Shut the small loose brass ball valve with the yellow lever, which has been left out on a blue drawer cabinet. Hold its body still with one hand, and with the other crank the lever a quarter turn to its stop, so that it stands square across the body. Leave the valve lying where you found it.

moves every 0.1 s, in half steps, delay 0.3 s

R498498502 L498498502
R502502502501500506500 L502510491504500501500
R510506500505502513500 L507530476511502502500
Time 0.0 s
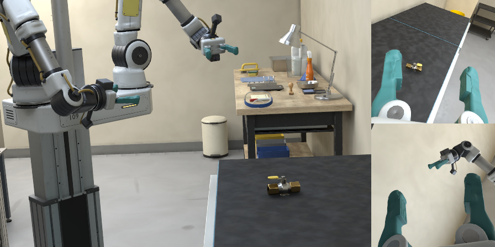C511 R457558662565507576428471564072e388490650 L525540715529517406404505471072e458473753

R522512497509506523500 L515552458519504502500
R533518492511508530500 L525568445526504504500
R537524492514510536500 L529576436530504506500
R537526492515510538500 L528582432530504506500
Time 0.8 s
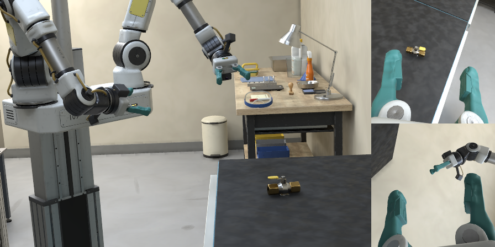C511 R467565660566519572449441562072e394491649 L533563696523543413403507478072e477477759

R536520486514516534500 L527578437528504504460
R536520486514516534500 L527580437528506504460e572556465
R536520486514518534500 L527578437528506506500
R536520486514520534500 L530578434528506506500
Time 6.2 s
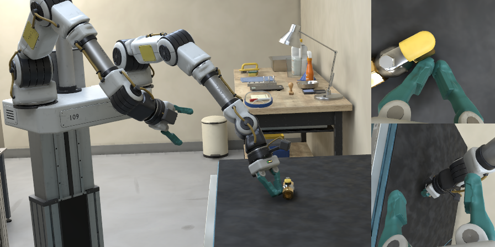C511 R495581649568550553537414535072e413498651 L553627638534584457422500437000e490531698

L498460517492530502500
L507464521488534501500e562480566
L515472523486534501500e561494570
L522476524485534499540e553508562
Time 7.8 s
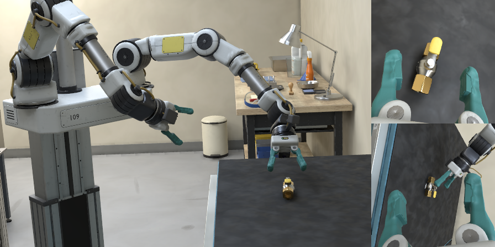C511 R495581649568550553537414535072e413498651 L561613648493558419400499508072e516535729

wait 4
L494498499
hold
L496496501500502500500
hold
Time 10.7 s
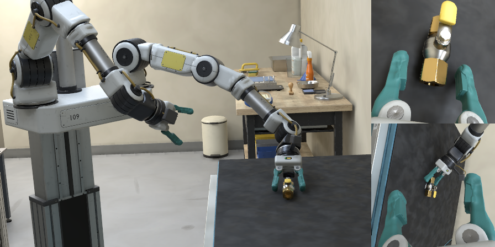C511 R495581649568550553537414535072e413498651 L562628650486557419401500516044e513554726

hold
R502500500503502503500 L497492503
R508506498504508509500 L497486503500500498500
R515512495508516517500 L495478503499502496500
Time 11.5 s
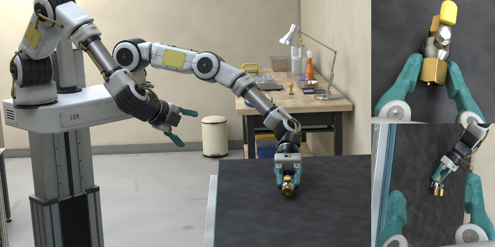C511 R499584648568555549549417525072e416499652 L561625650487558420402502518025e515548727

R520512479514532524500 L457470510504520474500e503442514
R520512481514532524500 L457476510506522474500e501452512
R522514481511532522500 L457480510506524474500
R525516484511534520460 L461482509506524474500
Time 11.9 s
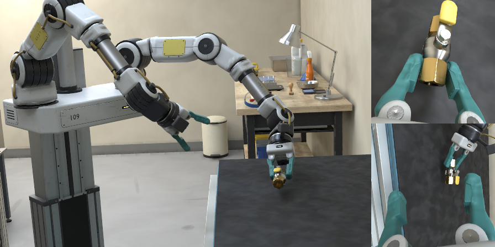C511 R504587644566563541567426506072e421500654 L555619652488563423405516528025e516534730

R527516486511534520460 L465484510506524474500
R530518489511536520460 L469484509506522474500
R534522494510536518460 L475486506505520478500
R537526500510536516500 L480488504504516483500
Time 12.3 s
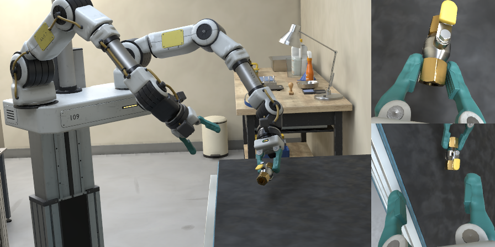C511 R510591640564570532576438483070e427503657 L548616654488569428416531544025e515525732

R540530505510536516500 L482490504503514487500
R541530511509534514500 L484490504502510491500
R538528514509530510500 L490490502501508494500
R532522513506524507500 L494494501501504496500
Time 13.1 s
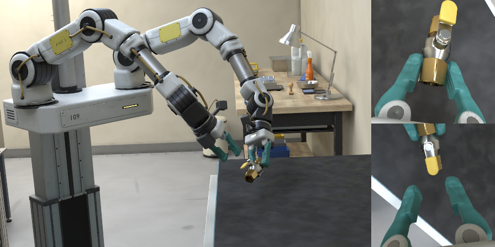C511 R526602642559579515571457444030e441513667 L543614655489574434430542558025e513518731

hold
hold
hold
hold
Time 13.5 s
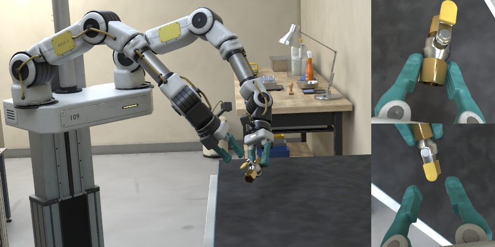C511 R527602642559579514570458442030e441514667 L543614655489574434430542558025e513518731

R494498499
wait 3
R503506503
R510514508502498500500
R520524514
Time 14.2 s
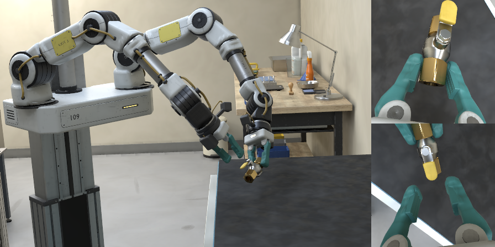C511 R526602642559579514570458442030e441513667 L543614655489574434430542558025e513518731

R524528517502496502500
R522524516502496502500
R515518511
R506512507
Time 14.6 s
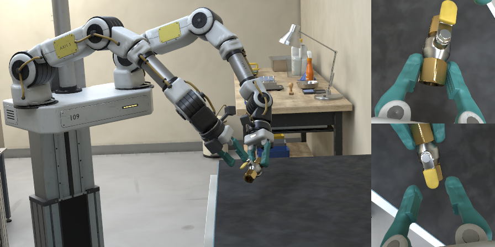C511 R531607644559579516571459443030e444520668 L543614655489574434430542558025e513518731

R500506502
R498500500
hold
R496498501502500500500
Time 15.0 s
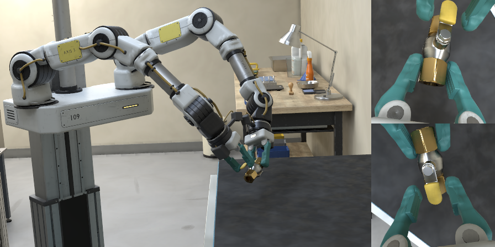C511 R533610646558580517572460443030e446524669 L543614655489574434430542558025e513518731

R496498501502500500470
hold
hold
hold
hold
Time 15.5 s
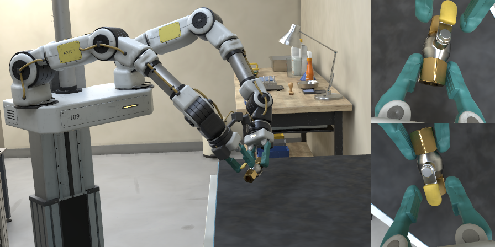C511 R534610646558579518572460443030e446525668 L543614655489574434430542558025e513518731

hold
hold
hold
R494498501504508499500
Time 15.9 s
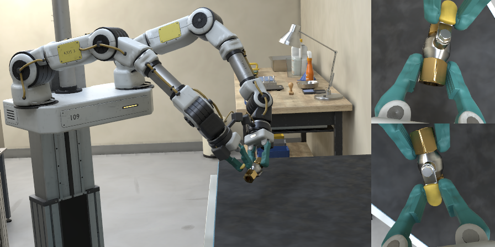C511 R534610646558579518572460443013e446525668 L543613655489574433430542558025e513518731

R493498504508516500500
R493498504515526501500e497494495
R491498506519532502500
R491498506521534501500
R491500506521534501500
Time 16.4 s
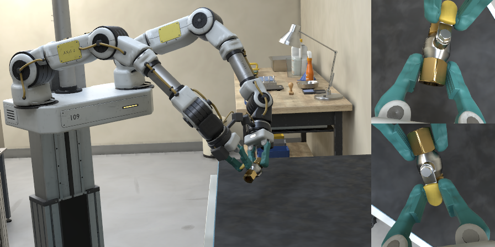C511 R533611646560579516565464434013e445523668 L542614656489574434430542558025e513518731

R491500506521534501500
R490500509521536501500
R490500509521536501500
R492500508519534502500
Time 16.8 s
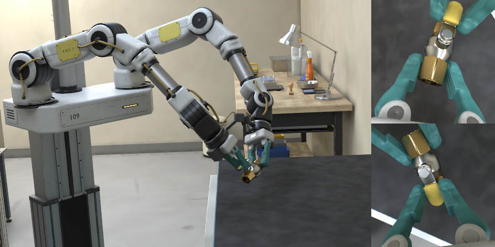C511 R532611647562578513548475416013e445521668 L543613656488574434431542559026e513518731

R493498506515526501500
R493498506510518500500
R495498503508514500500
R495498503508514500500
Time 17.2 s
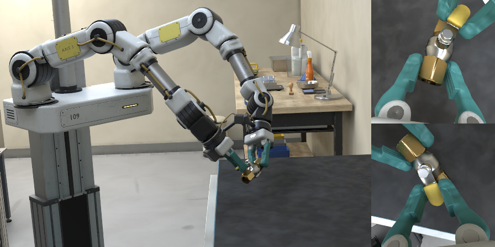C511 R531612648563577508529487405013e445519669 L542614656488574434431542559026e513518731

R493498504506512501500
R493498504508514500500
R493498506513522501500
R494498508516530500500
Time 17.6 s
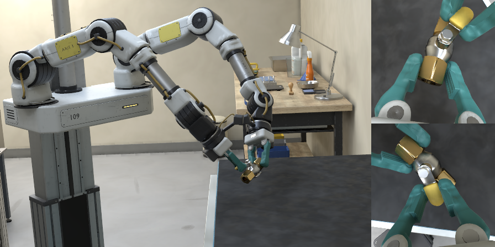C511 R531612649564577507521491403013e444519669 L542614656488574434431541559026e513518731

R494498510521536501500
R492498510521536501500
R494498510521536501500
R494498510521534501500
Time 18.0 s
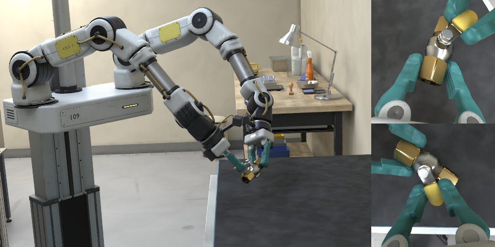C511 R530612650564577503503502400013e444517670 L542613656488574434431541559026e513518731

R494498510521534501500
R494498510521536501500
R494498512521536501500
R494498512521536501500
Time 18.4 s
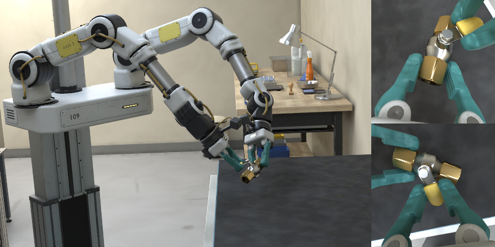C511 R530612652563577499479516403013e445516672 L542613656488574434431541559026e513518731

R494496512521536501500
R496496509521536501500
R496496509521534501500
R496496509521534501500
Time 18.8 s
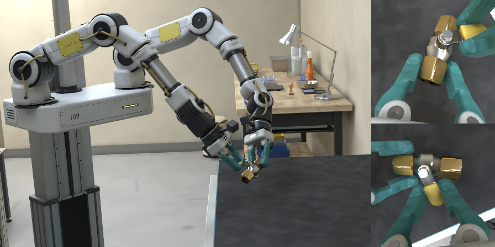C511 R530612654562579494456528415013e446515676 L542614656488574434431541559026e513518731

R496496509521536501500
R498494509519536502500 L500496500498496498500
R495496507516530500500
R495496507515524501500
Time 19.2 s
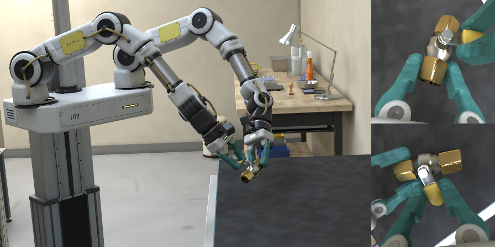C511 R531611656559580491437539432013e447515682 L542614656488574434431541559026e513518731

R493498506513520501500
R493498504509516502500
hold
hold
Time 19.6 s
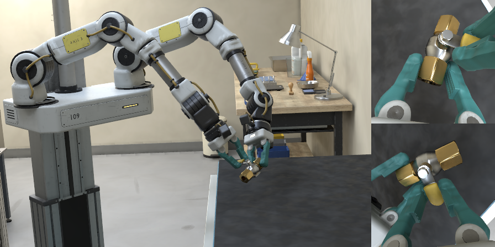C511 R532611657557582489427544448013e449516688 L542613656488574434431541559026e513518731

hold
R492498500494490499514
R491498498487478499512
R491498496484472500500
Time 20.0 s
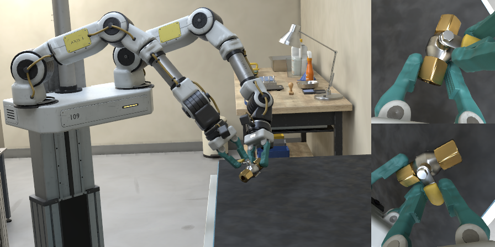C511 R532611657556582489425545450014e449517690 L542614656488574434431541559026e513518731

R491500496484472500500
R495498497485472499500e493500469
R496498499485474499500
R496498499489484498500
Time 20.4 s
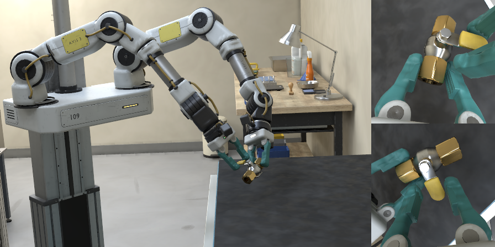C511 R531611656559580490436539434026e448515684 L543613655490574433430542557026e513518732

R492496500496494499500
R484484502500498500500
R472470502
R456458494 L496496501
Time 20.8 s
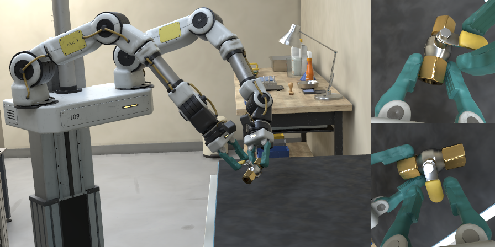C511 R531611656560579492445534424026e446515679 L543613655490574433430542557025e513518732

R443452482
R431454466 L500496500497496507500
R425460458 L506496501497490515500
R427468457 L515498503495486522500
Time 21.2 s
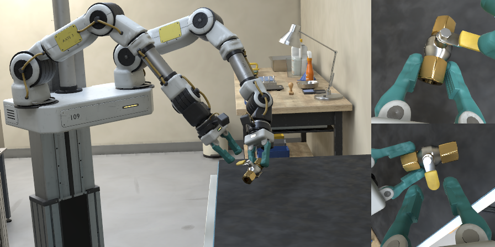C511 R524603654560579492445534424026e441505677 L543613655489574433430542557025e513518732

R437474465 L519500502492482526500
R451480474 L523504503493480530500
R465486483 L526506504493480532500
R480492492 L528512504493480532500
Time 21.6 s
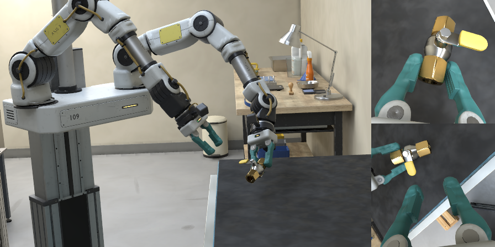C511 R511596646561579492445534424026e432496673 L546614655485569430419533549025e514522732

L530520504495482532500
L528524504496484528500
L523526503495486524500
L517530502496490519500
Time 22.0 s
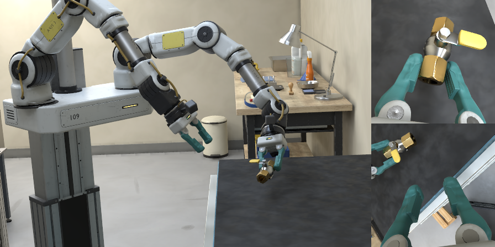C511 R507594643560579492445534424026e429494673 L552617656480562425408514536025e516532731

L509532502499494513500
L502528502499496506500
L500520502
L498514500
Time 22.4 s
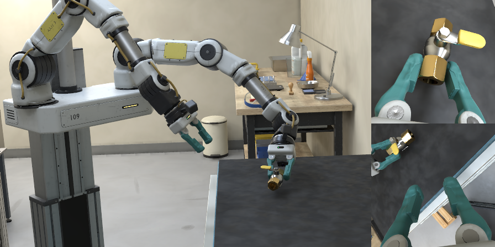C511 R507594643560580492445534424026e429494673 L556624656476558422405501530025e516544730

L496506501
L496502501
hold
hold
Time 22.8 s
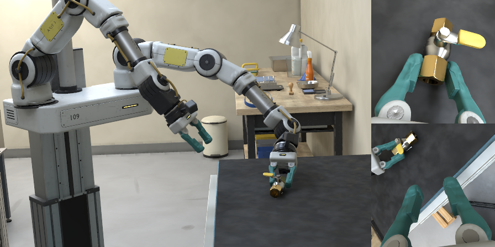C511 R507594644560580492445534424026e429494673 L557627656477557421404500529025e516549729

hold
L496498499500500500515
hold
hold
hold
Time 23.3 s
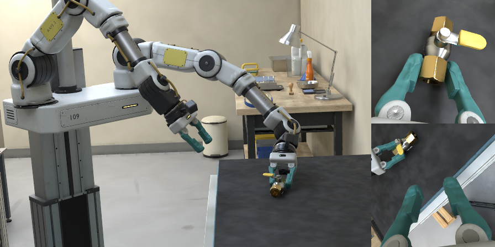C511 R507594644560580493445534424026e429494673 L557628657477557421404500529025e516550729

hold
hold
hold
hold
hold
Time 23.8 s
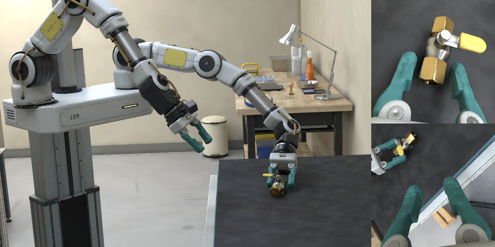C511 R507594643560580493445534424026e429494673 L557628656477557421404500529040e515550729

hold
L497496503
L497494505
L498490511
L501484520
L502478528504496499460
L498474537510490500500
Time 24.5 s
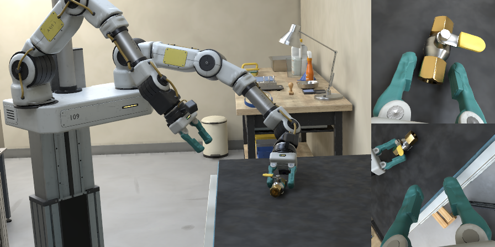C511 R507594643560580493445534424026e429494673 L557627657477557421404500529040e516549730

L493474541515484501500
L486478538518478500500
L480486527520476499500e493428514
L473492518522474499500e491440506
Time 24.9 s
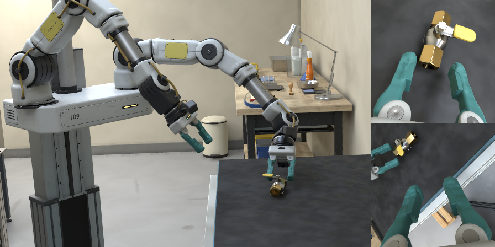C511 R507594644560580493445534424026e429494673 L557623664482561423402499522026e518537734

L471500509520472499500
L471504500518470498500
L472506492516472498500
L475508489514476497500
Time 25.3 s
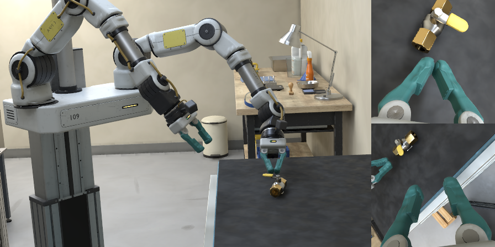C511 R507594644560580493445534424026e429494673 L553621668496572431400497503000e516524736

L478508486512480497500
L482506486508484498500
L487504489506490499500
hold
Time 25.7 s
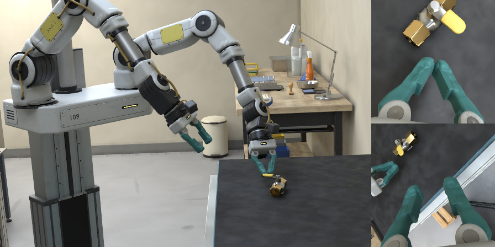C511 R507594643560580493445534424026e429494673 L549623666509578438401500485000e515520735

hold
hold
L498504498
L500510498
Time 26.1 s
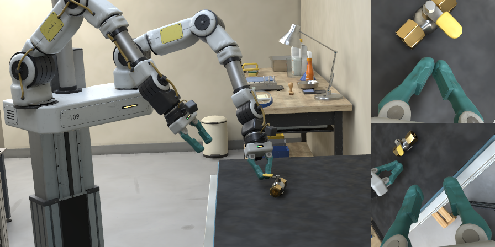C511 R507594643560580493445534424026e429494673 L548624665512580441402500481000e515520734

L503516493
L506516492500502500500
L510512491
L513506493
L517500494500504500500
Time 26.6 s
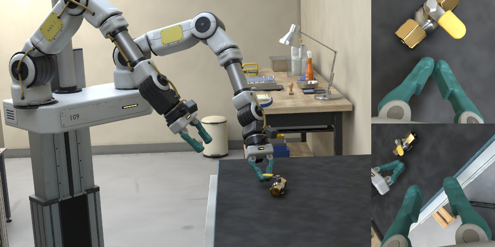C511 R507594644560580492445534424026e429494673 L548627663512580441402500481000e515523732

L520498496500510500500
L521496495502516500500
L524496497502518500500
L525496494502518500500
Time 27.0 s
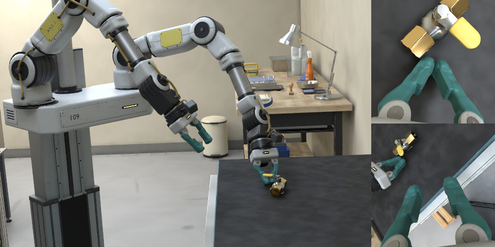C511 R507594644560580492445534424026e429494673 L552628662510580441401500484000e513526727

L524498490502518500500
L524498486502520498500
L519498485502520498500
L515498486502518500500
